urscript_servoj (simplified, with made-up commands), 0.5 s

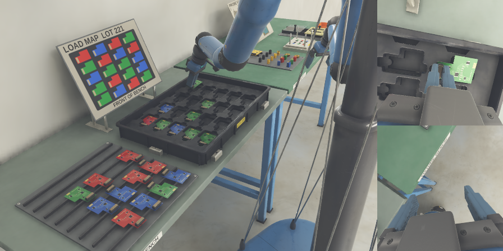R joints 51 -11 121 10 -86 -23, 341 -474 114, 39 -20 -90, -45 -89 0, 94. L joints -23 31 59 -14 -73 44, 655 32 71, 35 10 -93, 32 -95 2, 10. Torso joints 799. Base. Camera -524 932 729, 69 -51 -51, -62 -79 -4
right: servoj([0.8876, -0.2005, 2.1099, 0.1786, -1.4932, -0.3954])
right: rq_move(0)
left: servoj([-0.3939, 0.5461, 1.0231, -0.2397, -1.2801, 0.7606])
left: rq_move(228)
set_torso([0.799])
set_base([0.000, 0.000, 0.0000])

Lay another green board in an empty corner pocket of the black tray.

left: servoj([-0.4005, 0.5491, 0.9737, -0.2500, -1.2437, 0.7776])
left: rq_move(255)
set_base([0.000, 0.000, -0.0001])
